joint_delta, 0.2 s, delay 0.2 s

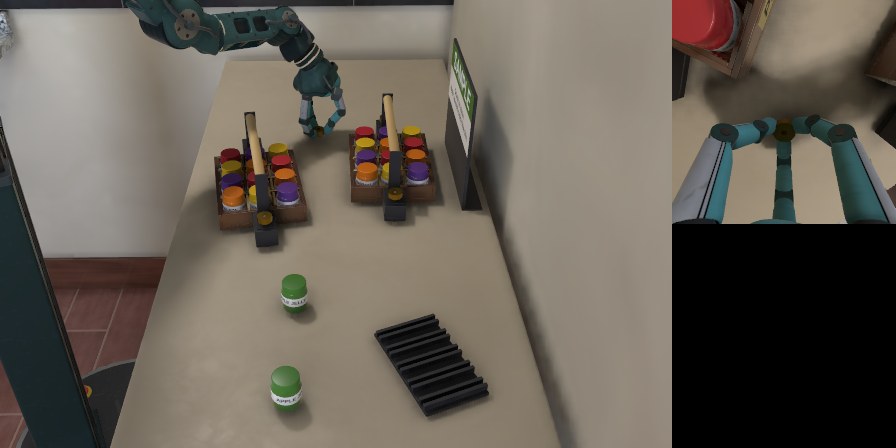R joints -22 26 53 -36 -56 -117, 546 129 872, 0 0 -100, -89 45 0, 18, tips 0 -18 152, 16 9 151, -13 8 151. Torso joints 843. Base. Camera -4 -1166 1632, 34 74 -59, 91 -42 -1

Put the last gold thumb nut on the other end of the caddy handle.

R501469738556325373501t500529482i466480473m533481472 B500500500
